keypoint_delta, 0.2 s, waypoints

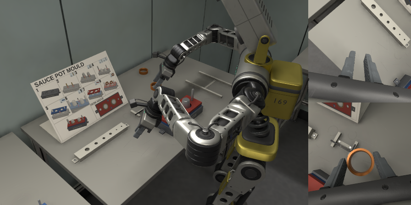R 13 809 1246, -51 86 1, 1 -1 100, 57. L -60 761 825, -47 88 7, 14 0 99, 20. Base. Camera 944, 0 60 80, 100 -1 0

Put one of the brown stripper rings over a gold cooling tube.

R527493458505499499495501479 L500500500 B500500500
